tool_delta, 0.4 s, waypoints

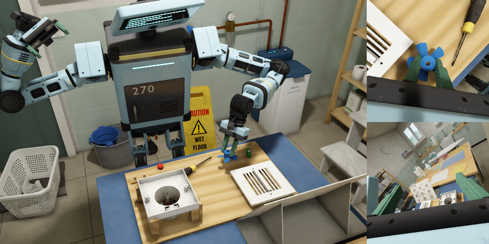R -454 403 1031, 64 7 -76, -70 44 -56, 110. L 154 893 1019, -26 92 -30, -76 0 65, 29. Base. Camera 988, -2 59 81, 100 3 0

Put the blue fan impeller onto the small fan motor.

R500501500500500500500 L653520512509499481471 B500500500
